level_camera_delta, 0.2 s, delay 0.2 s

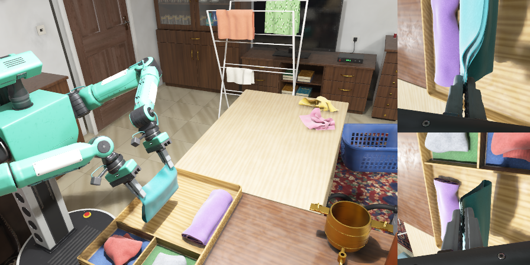R -242 698 801, 50 85 -15, -82 53 24, 5. L -159 697 960, 41 85 -32, -67 52 52, 4. Base. Camera 1668, -3 51 86, 100 7 0

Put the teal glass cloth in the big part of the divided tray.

R536532496500500498501 L534532497498500498496 B500500500
